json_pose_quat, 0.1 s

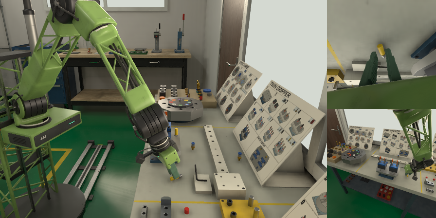R 919 -185 17, 24 28 -93, -75 66 0, 21. Camera 1154 -875 535, -35 87 -35, 93 37 0
{"arm": {"position": [0.919, -0.185, 0.017], "rotation": [0.172, -0.407, 0.894, 0.077], "gripper": 0.021}}

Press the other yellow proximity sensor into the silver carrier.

{"arm": {"position": [0.919, -0.184, 0.005], "rotation": [0.172, -0.409, 0.893, 0.078]}}
